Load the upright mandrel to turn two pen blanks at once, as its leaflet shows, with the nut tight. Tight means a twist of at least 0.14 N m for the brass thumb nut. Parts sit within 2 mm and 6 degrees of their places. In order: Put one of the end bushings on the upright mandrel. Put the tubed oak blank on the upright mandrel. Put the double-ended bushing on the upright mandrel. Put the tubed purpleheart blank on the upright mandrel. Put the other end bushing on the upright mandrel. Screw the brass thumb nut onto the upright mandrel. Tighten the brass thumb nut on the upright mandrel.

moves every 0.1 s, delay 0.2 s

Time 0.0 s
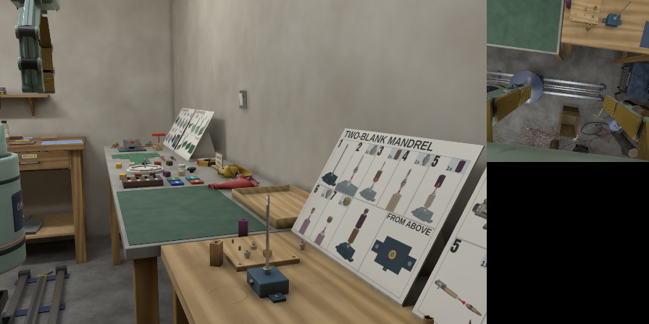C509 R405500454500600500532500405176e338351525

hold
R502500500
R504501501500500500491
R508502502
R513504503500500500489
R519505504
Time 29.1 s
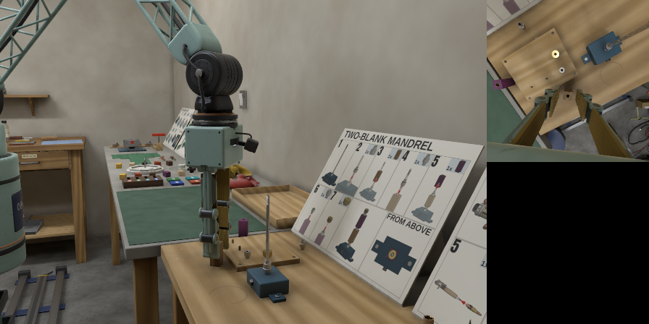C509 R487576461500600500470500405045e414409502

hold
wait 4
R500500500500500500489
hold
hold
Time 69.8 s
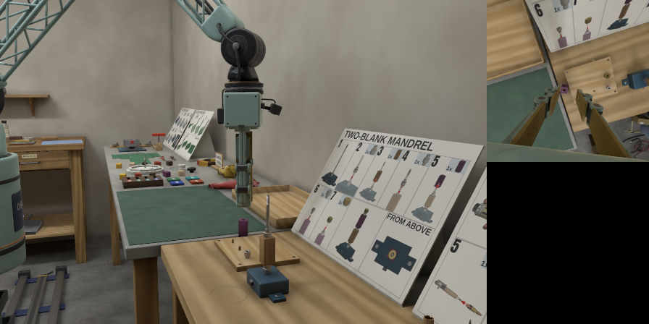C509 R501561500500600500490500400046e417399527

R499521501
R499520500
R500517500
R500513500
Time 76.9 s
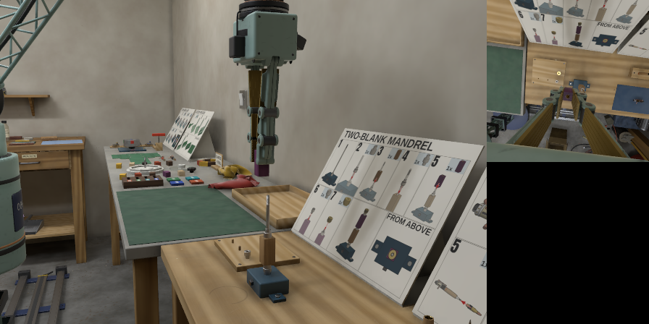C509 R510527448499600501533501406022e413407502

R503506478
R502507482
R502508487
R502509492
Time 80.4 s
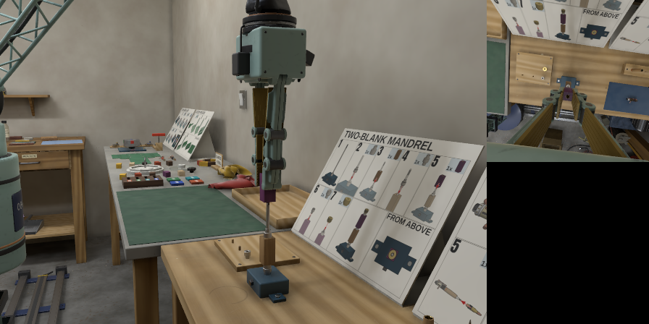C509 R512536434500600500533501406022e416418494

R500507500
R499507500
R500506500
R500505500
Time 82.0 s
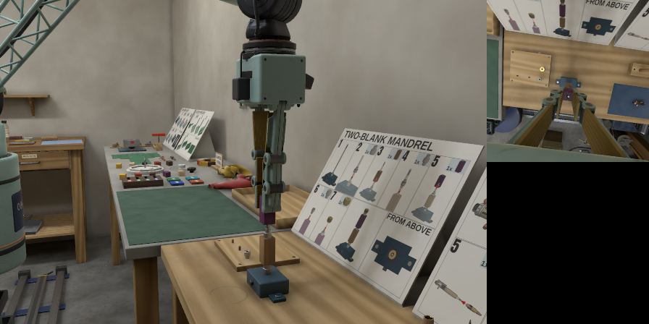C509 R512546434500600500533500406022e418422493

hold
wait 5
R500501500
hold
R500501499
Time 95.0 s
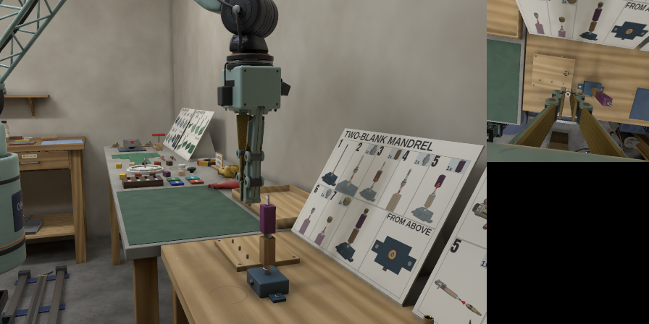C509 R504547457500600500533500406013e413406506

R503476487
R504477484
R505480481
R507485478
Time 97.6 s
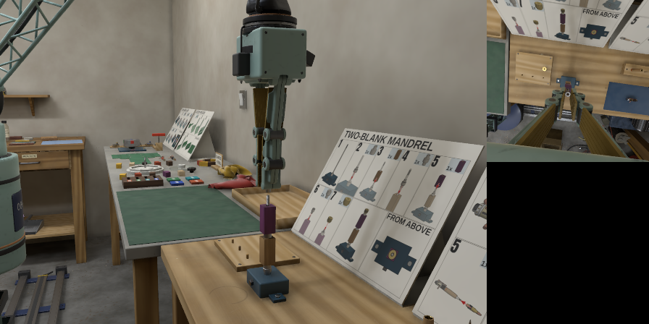C509 R512536434499600500533500406013e416418494

R500502500
R500502500
R500502501
hold
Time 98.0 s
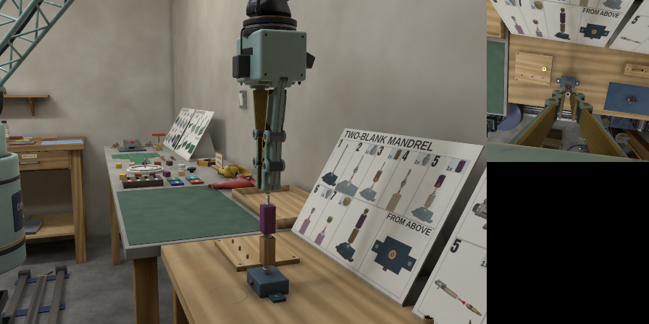C509 R512537434499600500533500406013e416419493

R500501500
R500502499
R501503500
hold
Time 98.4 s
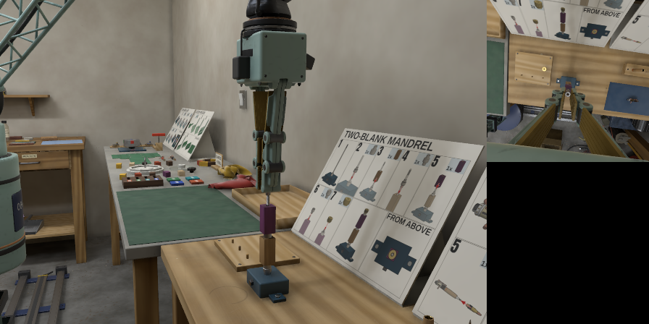C509 R512537434499600500533500406013e416419493

R501501500
R500502500
R501503500
R501503500
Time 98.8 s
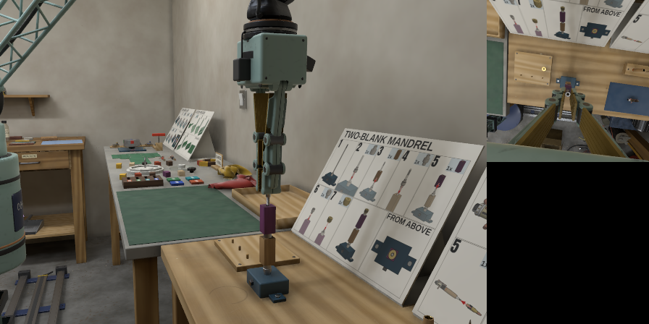C509 R512538434499600500533500406013e417419493

R501503500
R501503501
R501503501
R501503501
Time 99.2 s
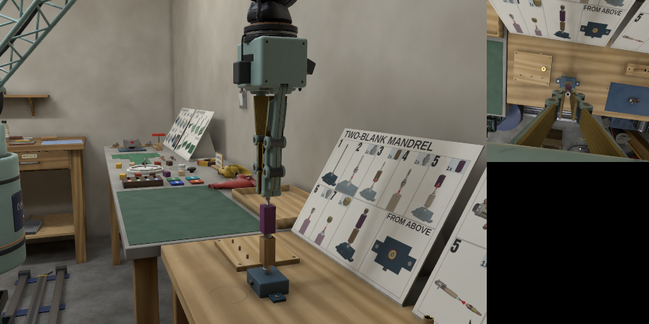C509 R512539434499600500533500406013e417420493

R500504501
R500504501
hold
R501502500
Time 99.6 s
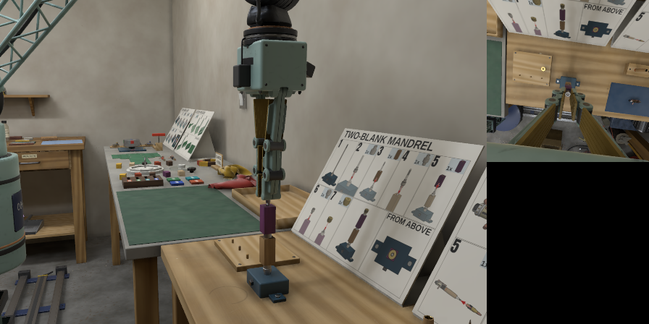C509 R512541434499600500533500406013e417420493

hold
R500502500
R500502501
hold
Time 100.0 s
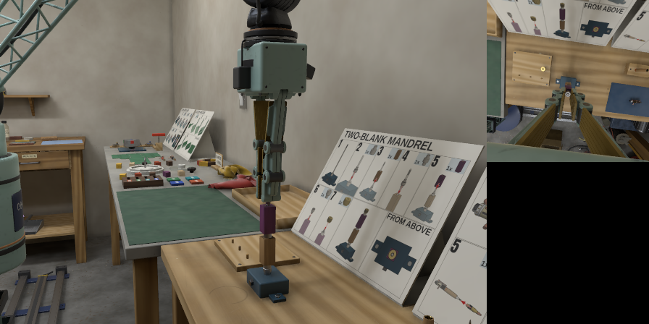C509 R512541434499600500533500406013e417420493

R501501501
hold
R501502501
R501502500
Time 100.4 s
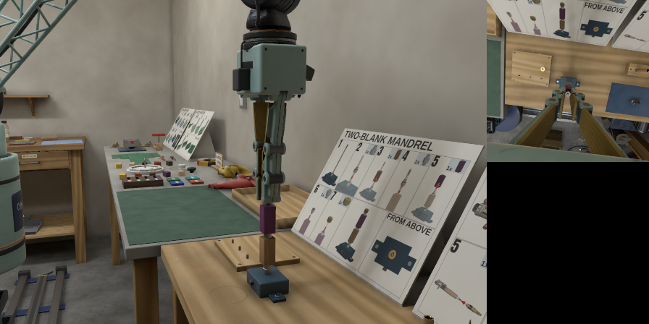C509 R512542434499600500533500406013e417420493

R501502500
R501502500
hold
R501501500
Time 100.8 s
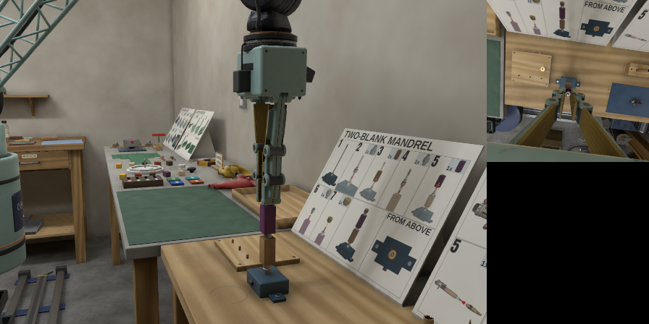C509 R512543434499600500533500406013e417421493

R500501500
R501502500
R501502501
R500502501
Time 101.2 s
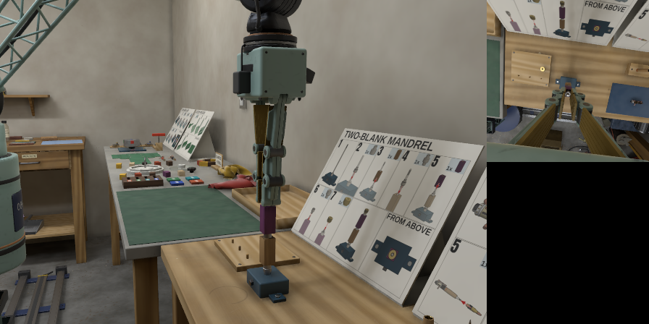C509 R512543434499600500533500406013e417421493

hold
R500502500
hold
R501503501
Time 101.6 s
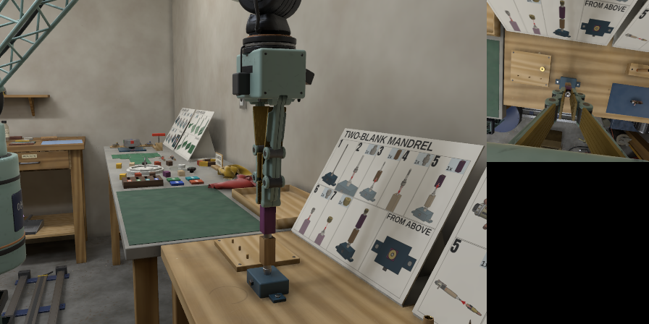C509 R512544434500600500533500406013e417421493

hold
R501504501
R500505500
R500500500
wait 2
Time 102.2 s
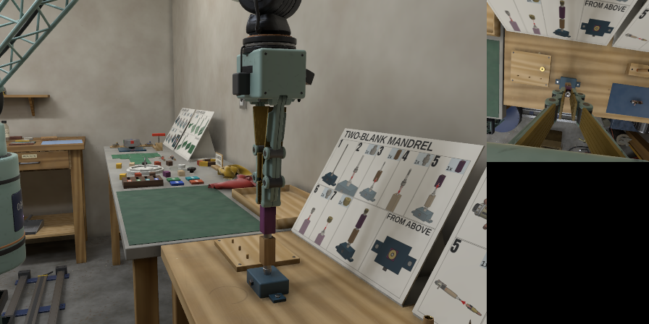C509 R512544434500600500533500406013e417421493

hold
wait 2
R501500501500500500515
R501500501500500500506
hold
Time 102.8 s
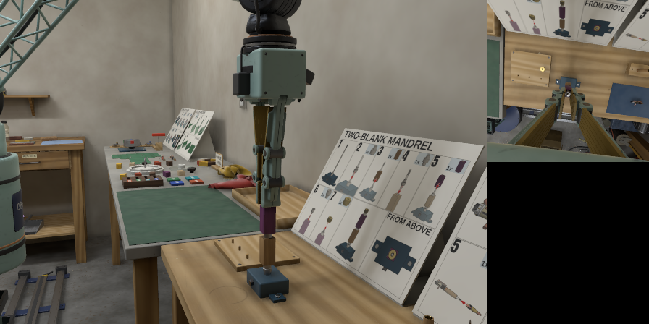C509 R512544434499600500533500406013e417421493

hold
hold
hold
R500499500
R500497500
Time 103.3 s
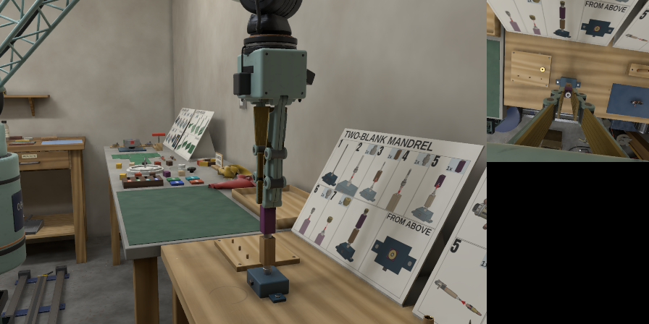C509 R512544434499600500533500406019e418421493

R500493500
R500489500500500500505
R500485500
R500483502500500500510
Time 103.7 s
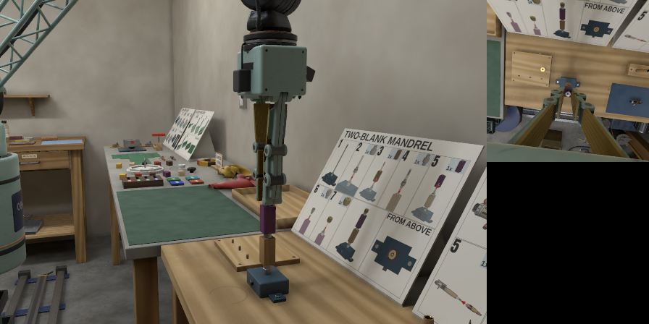C509 R512541434500600500533500406019e417420493

R500483509
R501485516500500500505
R502493523
R501501527500500500504
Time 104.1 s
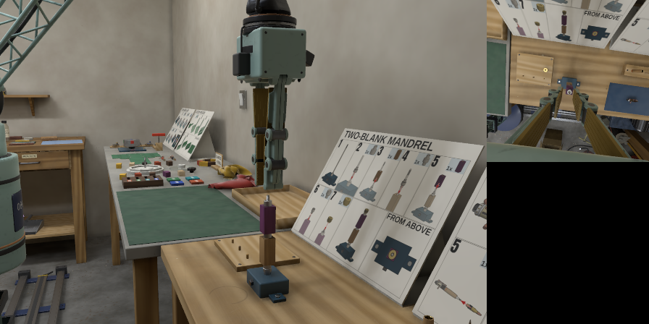C509 R512534437500600500533500406035e415415496

R500508530
R501508530
R501508529
R501510528
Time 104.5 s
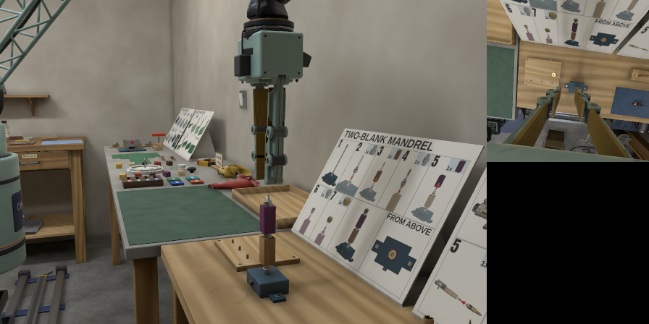C509 R513536449500600499533499406039e415410503

R501511528
R501512527
R501519522
R501525516
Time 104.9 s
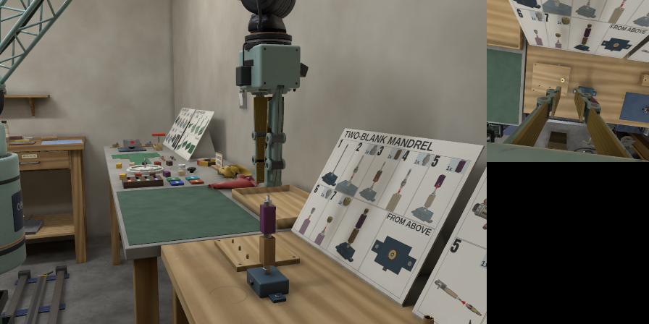C509 R513540459500600499533499406039e416408508

R501529508
R500529502
R500530500
R500532500
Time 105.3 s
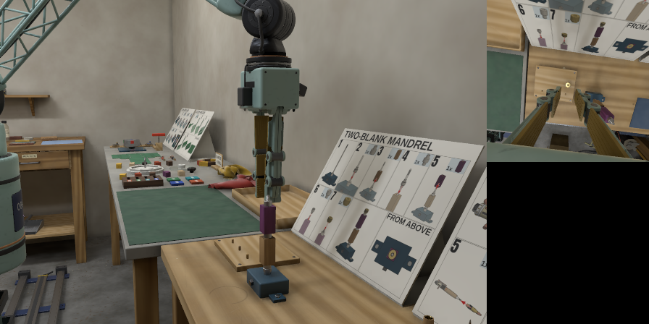C509 R514552465500600500533500406039e420411510

R500531500
R500530500
R500529500
R501526500
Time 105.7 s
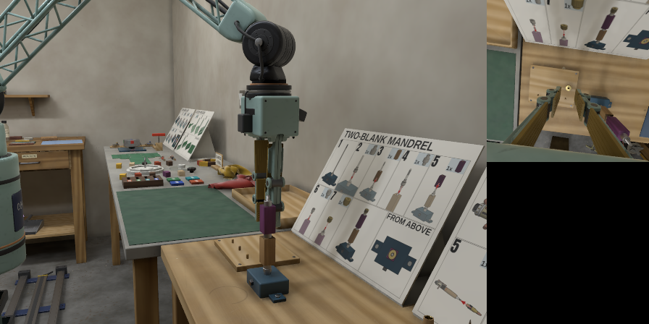C509 R514565465499600500533500406039e424418508

R500523500
R500519500
R499514500
R500512500500500500500
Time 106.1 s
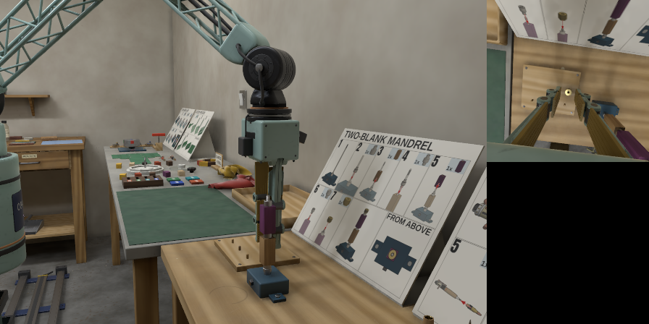C509 R514575465500600500533500406039e426423507

R500509500
R500505500
R500502499
hold
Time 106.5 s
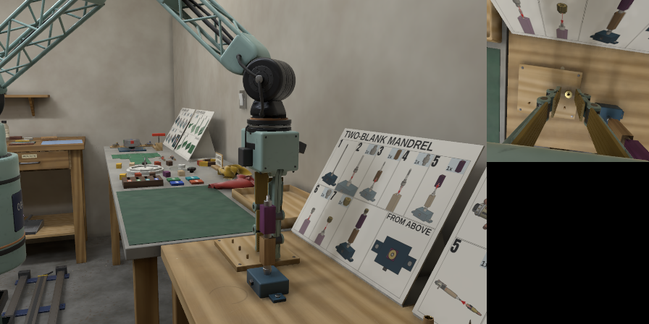C509 R514579465499600500533500406039e427425506

R500500500
hold
hold
hold
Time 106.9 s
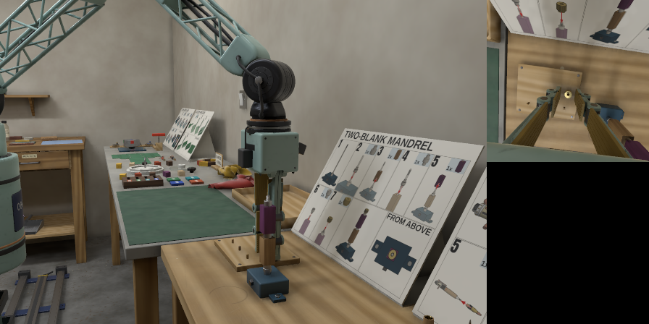C509 R514579465500600500533500406039e427425506

hold
R500501500500500500496
R500501499500500500491
R500502499
R500501499500500500495
hold
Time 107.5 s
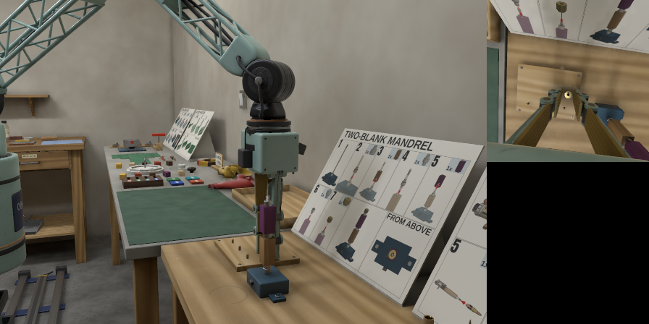C509 R514579465500600500533500406030e428426506

R500500500500500500496
hold
R500501500500500500495
hold
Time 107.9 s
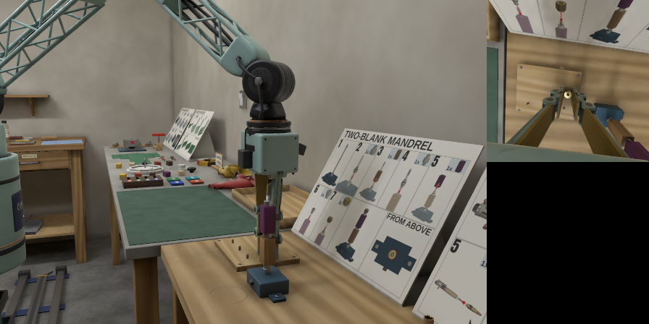C509 R514579465500600500533500406021e428426506

R500500500500500500490
hold
hold
hold
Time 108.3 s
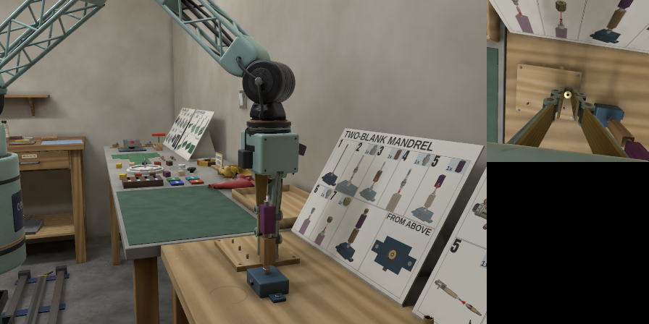C509 R514580465500600500533500406019e428426506

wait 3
R500498500
R500496500
R500494500
R500493500
R500492500
R500489500500499500500
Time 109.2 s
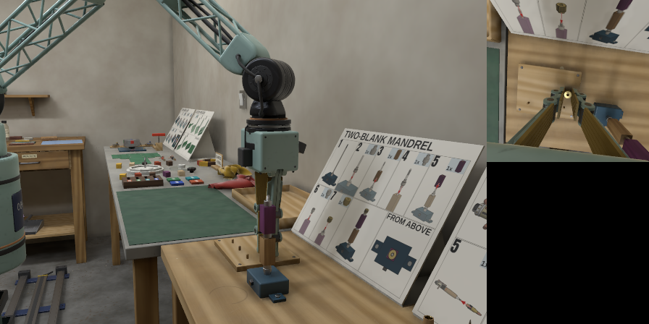C509 R514578465500600500533500406019e427425506

R500488500500497500500
R500486500500493500500
R501484500500488500500
R500482499500484501500
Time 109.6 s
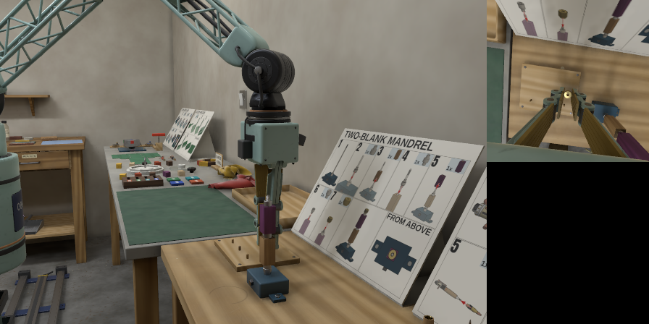C509 R514573465500600500536500407019e425422507

R500481499500482501500
R500481498500482500500
R499480498500482500500
R499480497501482500500
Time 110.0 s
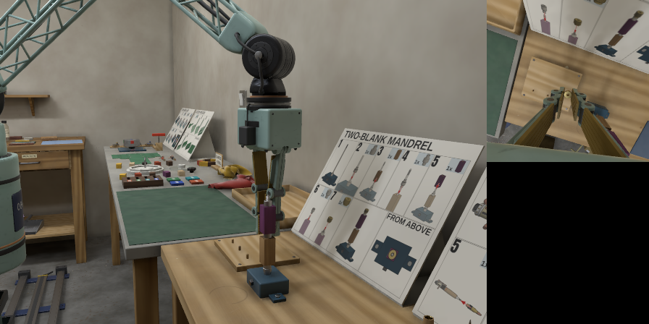C509 R514566464500600500557500418019e423418508

R500481495501482501500
R500481494500483501500
R500482495500482500500
R499481494500482500500
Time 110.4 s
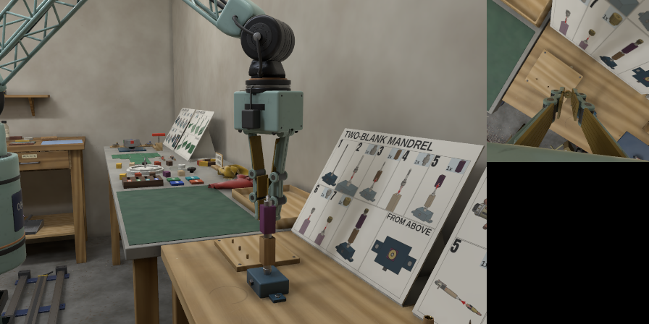C509 R513557463500600500577500436019e421414507

R499481492500482500500
R500481491500482500500
R500481492500482500500
R499482492500483501500
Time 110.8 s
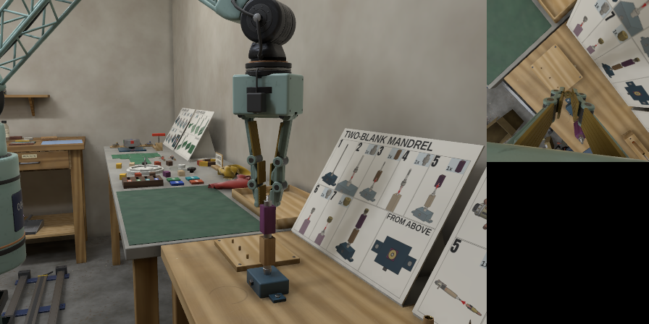C509 R513550460500600500589500455019e419412507

R499482491500482501500
R499483491500482500500
R498484491500482500500
R498484490500482500500
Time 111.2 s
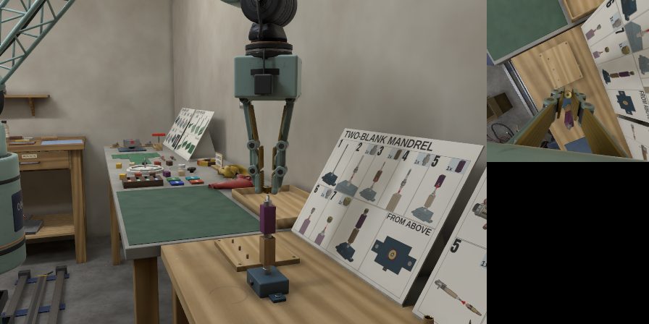C509 R513542457500600500598500481019e417410506

R499485488500482500500
R499487486500482500500
R500489484500482500500
R500491482500482500500
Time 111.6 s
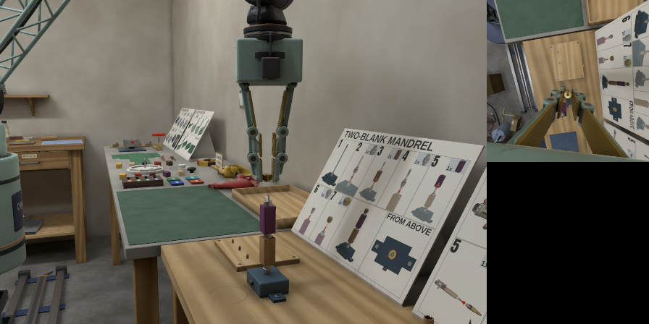C509 R512536453500600500600500508019e415409504

R499494480500482500500
R499497479500483500500
R500500480499483500500
R501503482499483500500
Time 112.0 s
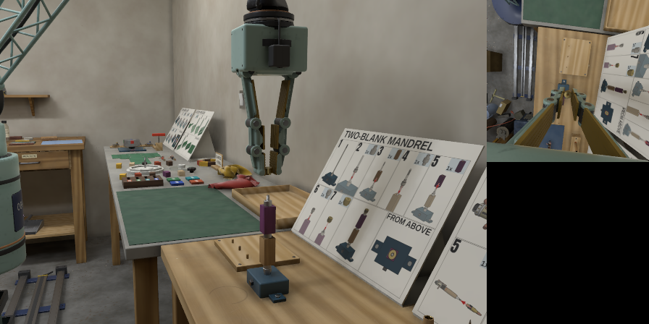C509 R512531444500600500593500537019e415412499

R500504484499485500500
R499505486500489500500
R499506489500493500500
R499507492
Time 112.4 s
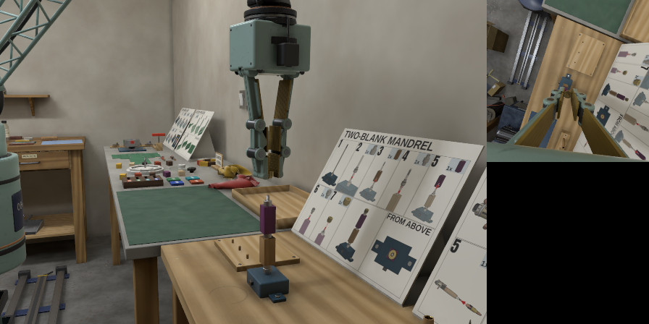C509 R512533437499600500582500557019e416416495

R500507495499499499500
R500506497
R500505499
R500504500
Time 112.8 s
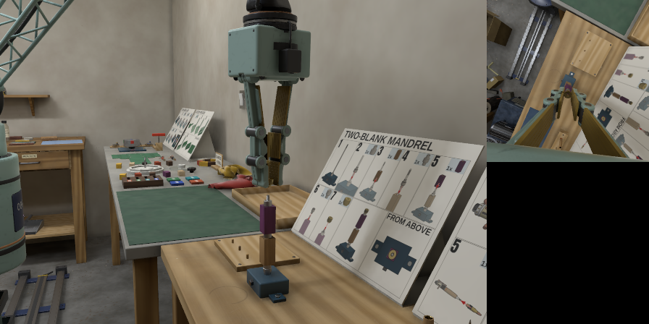C509 R512535434500600500579500561019e416418493

hold
hold
R500500500
hold
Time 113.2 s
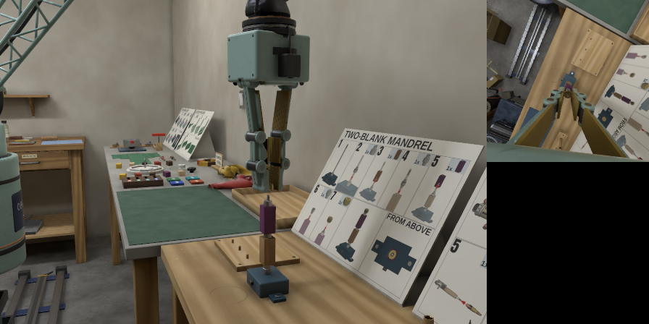C509 R512537433500600500579500561019e416418493

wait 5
R500501500
R500502501
R500502501
R500502501
hold
hold
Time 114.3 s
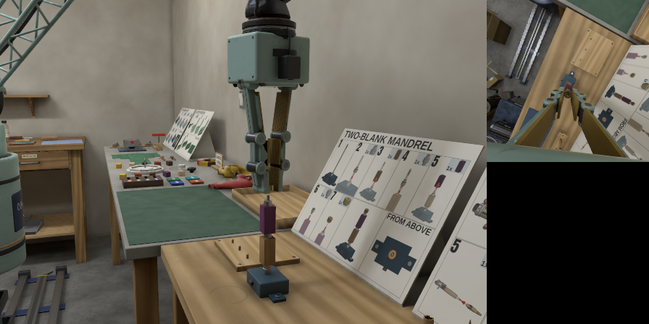C509 R512537434500600500579500561019e416418494

R500500499
R500501499
R500502500
hold
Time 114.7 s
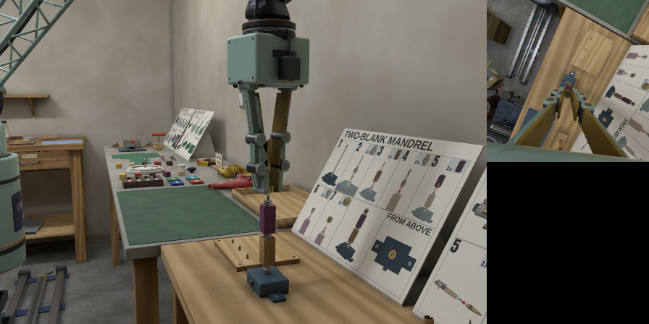C509 R512538434500600500579500561019e416418493

R500501500
R500501500
hold
R500501500
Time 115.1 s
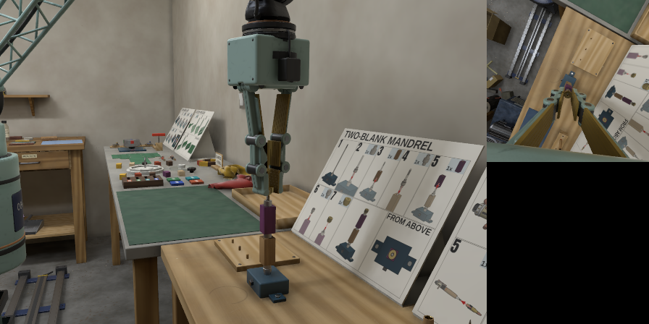C509 R512538434500600500579500561019e416419493

R500502500
hold
R500501500
R500501500
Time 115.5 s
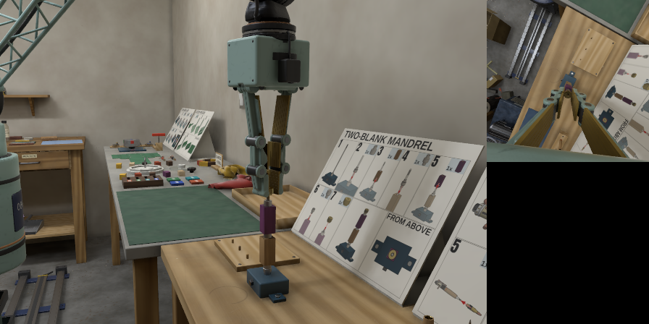C509 R512539434500600500579500561019e416419493

hold
R500502500
hold
R500501500
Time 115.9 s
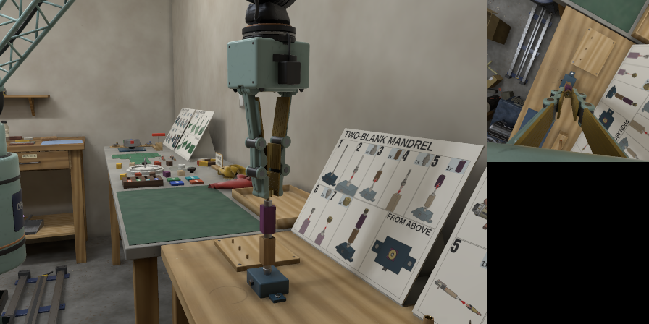C509 R512540434500600500579500561019e416419493

R499501500
hold
hold
R500500500
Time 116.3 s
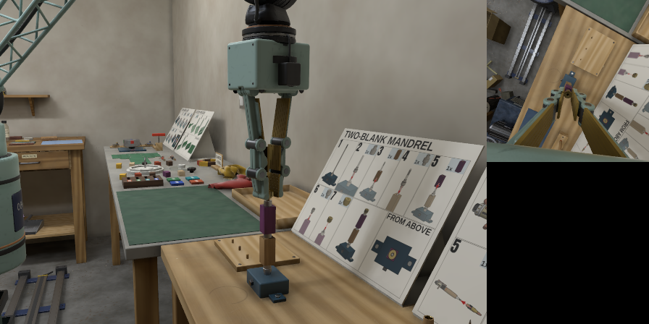C509 R512540434500600500579500561019e416419493

hold
hold
hold
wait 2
R499500500500503500500
